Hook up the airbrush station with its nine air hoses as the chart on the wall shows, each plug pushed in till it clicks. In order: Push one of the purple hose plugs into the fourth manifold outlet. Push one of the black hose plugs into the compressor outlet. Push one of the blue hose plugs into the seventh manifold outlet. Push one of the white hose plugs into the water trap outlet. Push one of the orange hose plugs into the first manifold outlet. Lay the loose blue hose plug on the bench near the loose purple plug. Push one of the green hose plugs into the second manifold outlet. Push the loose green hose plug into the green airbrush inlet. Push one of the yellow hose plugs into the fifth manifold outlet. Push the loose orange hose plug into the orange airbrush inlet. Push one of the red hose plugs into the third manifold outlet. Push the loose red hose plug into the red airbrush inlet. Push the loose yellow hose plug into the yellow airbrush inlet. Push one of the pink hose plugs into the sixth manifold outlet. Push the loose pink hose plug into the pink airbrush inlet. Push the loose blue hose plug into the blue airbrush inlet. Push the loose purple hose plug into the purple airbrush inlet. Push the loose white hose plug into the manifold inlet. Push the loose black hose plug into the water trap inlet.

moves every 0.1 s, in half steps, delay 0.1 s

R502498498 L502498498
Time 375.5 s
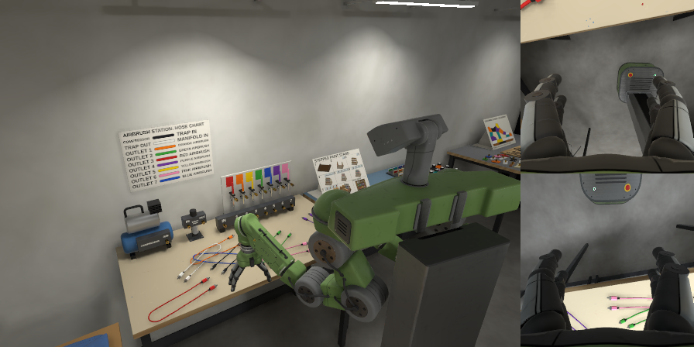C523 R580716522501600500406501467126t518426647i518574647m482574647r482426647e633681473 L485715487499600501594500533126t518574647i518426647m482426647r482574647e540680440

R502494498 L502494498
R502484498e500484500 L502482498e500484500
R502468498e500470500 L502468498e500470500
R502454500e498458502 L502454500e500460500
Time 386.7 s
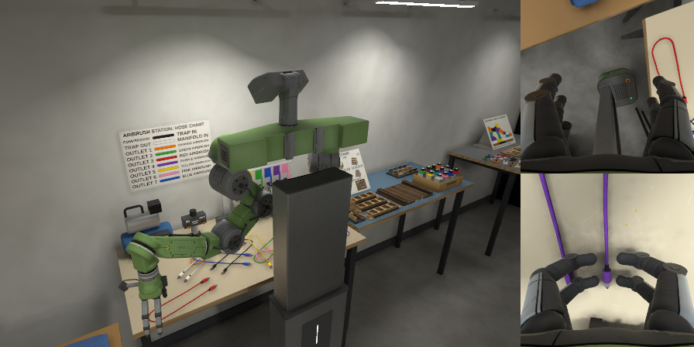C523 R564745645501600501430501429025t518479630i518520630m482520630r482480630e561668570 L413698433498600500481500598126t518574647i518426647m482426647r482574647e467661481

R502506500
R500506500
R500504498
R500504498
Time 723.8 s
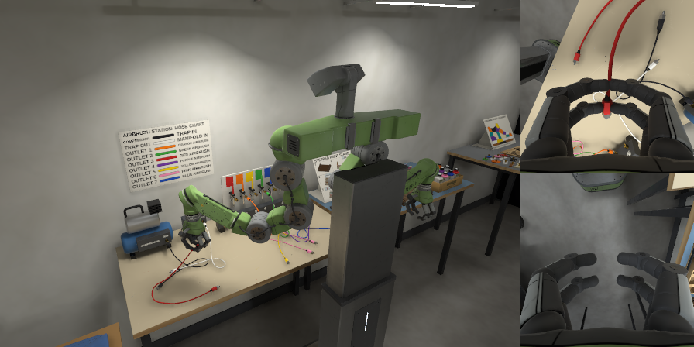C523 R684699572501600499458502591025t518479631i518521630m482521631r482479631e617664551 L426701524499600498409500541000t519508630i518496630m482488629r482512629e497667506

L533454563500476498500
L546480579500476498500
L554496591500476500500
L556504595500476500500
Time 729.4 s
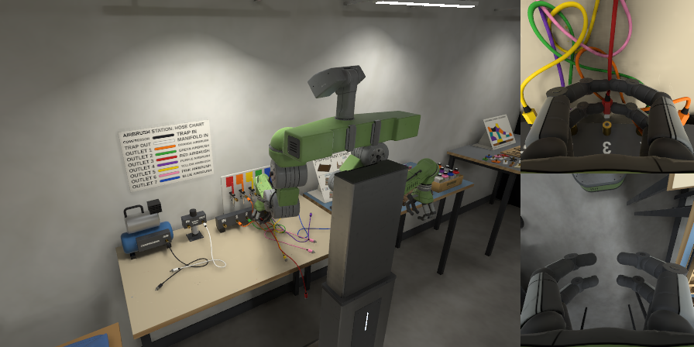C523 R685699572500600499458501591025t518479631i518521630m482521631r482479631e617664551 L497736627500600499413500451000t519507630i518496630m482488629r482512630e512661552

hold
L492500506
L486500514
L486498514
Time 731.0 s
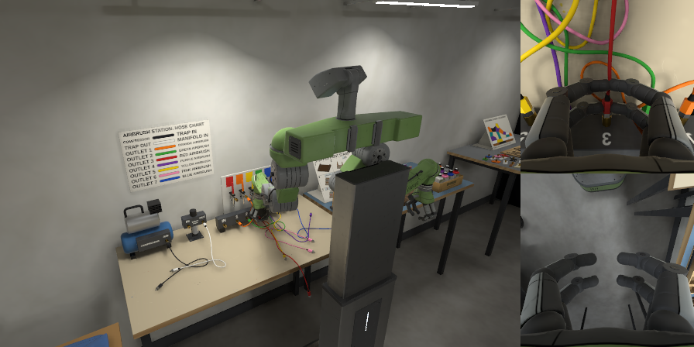C523 R685699572500600499458501591025t518479631i518521630m482521631r482479631e617664551 L494736632500600499413500451000t519507630i518496630m482488629r482512630e510657560

hold
L494498506
L496498500
L500498496
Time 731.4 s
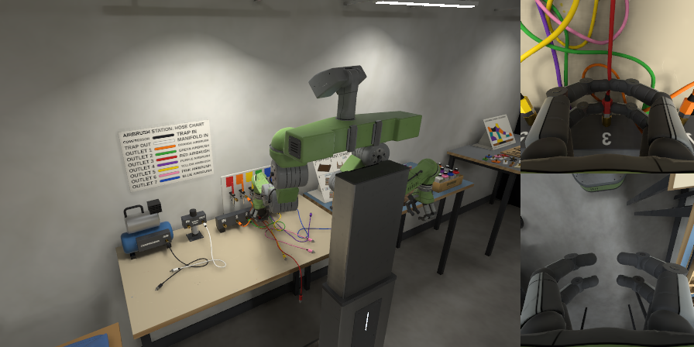C523 R685699572500600499458501591025t518479631i518521630m482521631r482479631e617664551 L494736632500600499413500451000t519507630i518496630m482488630r482512630e510657559

L502498492
L502498490
hold
hold
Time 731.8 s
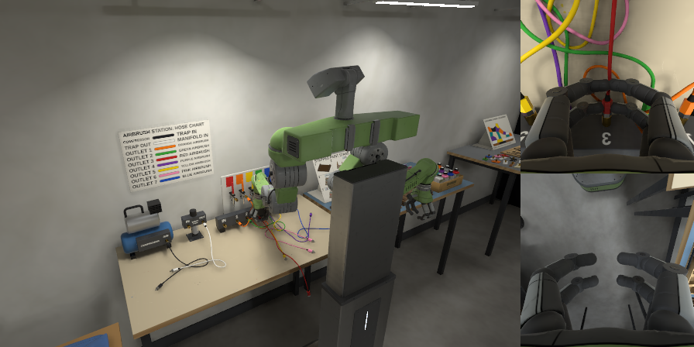C523 R684699573501600498458502591025t518479631i518521630m482521631r482479631e617664551 L494736632501600499413500451000t519507630i518496630m482488630r482512630e510658557

L502500492
hold
hold
hold
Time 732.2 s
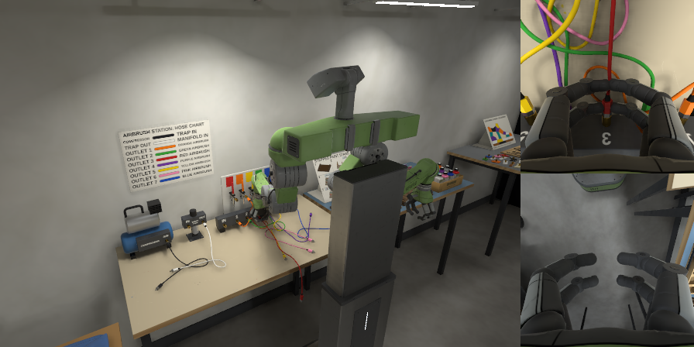C523 R685699573500600499458502591025t518479631i518521630m482521631r482479631e617664551 L494736632501600499413500451000t519507630i518496630m482488630r482512630e510658558

hold
hold
hold
hold
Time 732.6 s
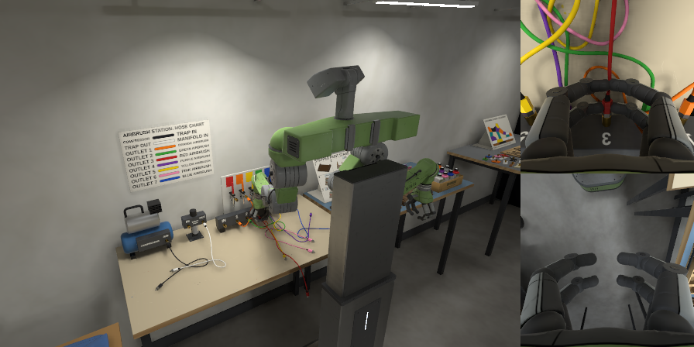C523 R685699573500600499458502591025t518479631i518521630m482521631r482479631e617664551 L494736632501600499413500451000t519507630i518496630m482488630r482512630e510658558

hold
hold
hold
hold
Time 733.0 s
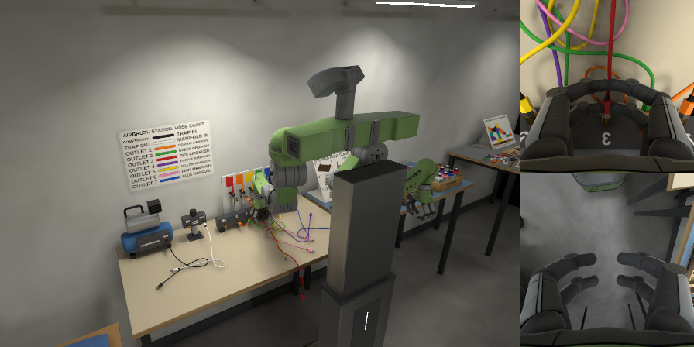C523 R685699572500600499458502591025t518479631i518521630m482521631r482479631e617664551 L494736632501600499413500451000t519507630i518496630m482488630r482512630e510658558

hold
hold
hold
hold
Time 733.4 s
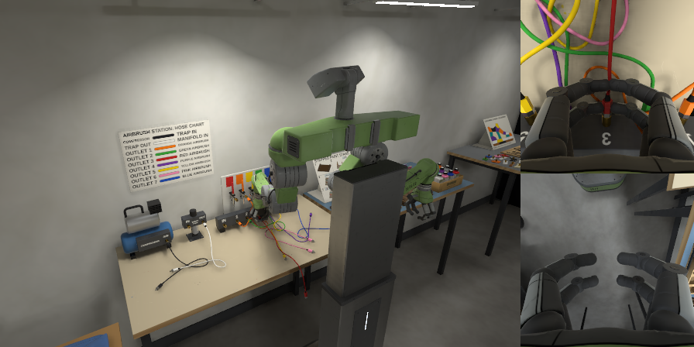C523 R685699572500600499458502591025t518479631i518521630m482521631r482479631e617664551 L494736632501600499413500451000t519507630i518496630m482488630r482512630e510658558

hold
hold
hold
hold
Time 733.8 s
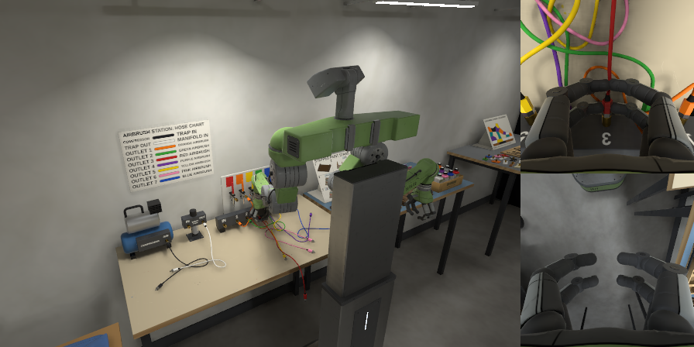C523 R685699572500600499458502591025t518479631i518521630m482521631r482479631e617664551 L494736632501600499413500451000t519507630i518496630m482488630r482512630e510658558

hold
hold
hold
hold
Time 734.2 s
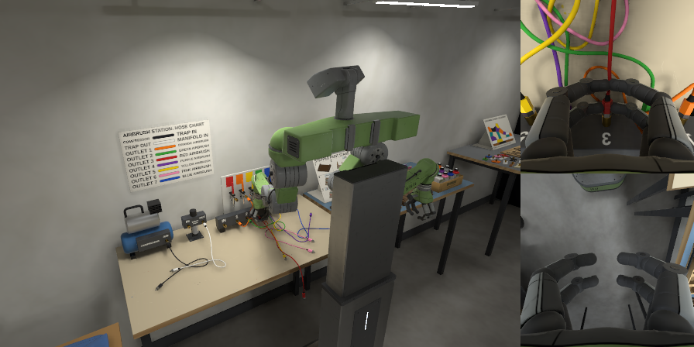C523 R685699573500600499458502591025t518479631i518521630m482521631r482479631e617664551 L494736632501600499413500451000t519507630i518496630m482488630r482512630e510658558

hold
hold
hold
hold
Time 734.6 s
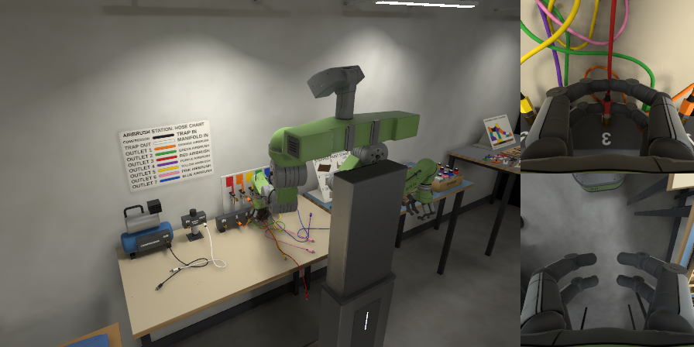C523 R685699573500600499458502591025t518479631i518521630m482521631r482479631e617664551 L494736632501600499413500451000t519507630i518496630m482488630r482512630e510658558

hold
hold
hold
hold
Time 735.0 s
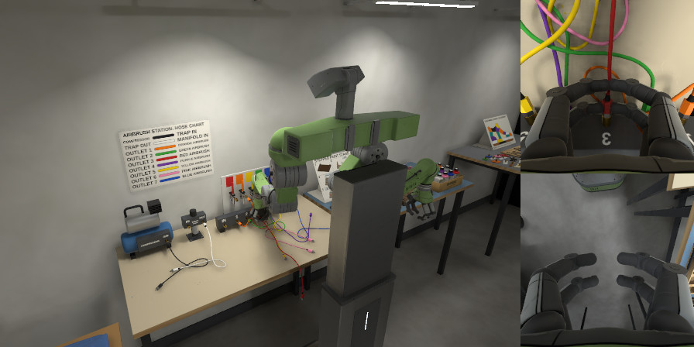C523 R685699573500600499458502591025t518479631i518521630m482521631r482479631e617664551 L494736632501600499413500451000t519507630i518496630m482488630r482512630e510658558

hold
hold
hold
hold
